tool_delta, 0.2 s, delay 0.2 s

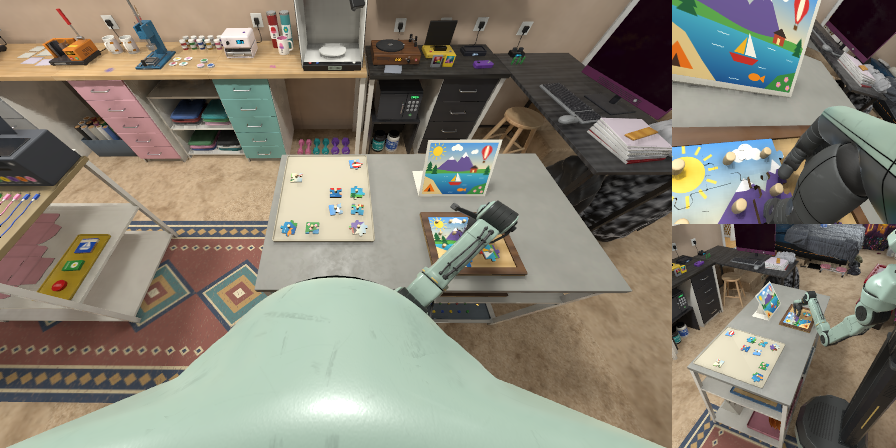R 480 708 424, 0 100 1, 72 0 70, 14, tips 20 33 149, 20 80 151, 8 52 90, -14 48 80. Base. Head 0 57. Camera 754, -1 84 54, 100 1 0

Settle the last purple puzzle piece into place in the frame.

R501500500500499501494t500505500i501494500m500500500r500501499 B500500500
